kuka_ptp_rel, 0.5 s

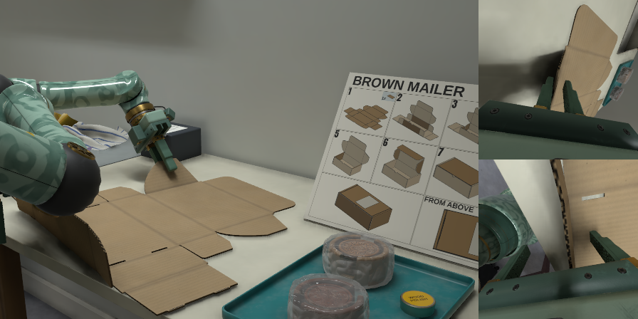R joints 68 -6 -84 94 102 -125 35, 345 104 796, -2 -1 -100, 97 24 -2, 109. L joints 65 32 -41 53 113 -89 41, 657 253 818, 21 -60 -77, 14 -76 64, 19. Torso joints 255. Base. Camera 219 -890 1196, 46 84 -28, 88 -47 0

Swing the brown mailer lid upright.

R: GRIP(110.0)
L: PTP_REL {A1 1.60, A2 -1.15, A3 -3.69, A4 1.56, A5 -5.21, A6 -0.23, A7 5.02}
L: GRIP(16.3)
